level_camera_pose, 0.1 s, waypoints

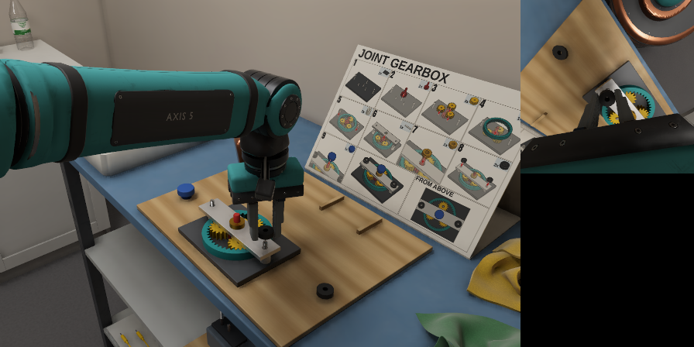R 6 502 658, 0 100 0, -98 0 -21, 27. Camera 591, 0 51 86, 100 1 0
R501625414500600500402500479027

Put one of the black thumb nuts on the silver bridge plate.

R501626415500600500402500479017
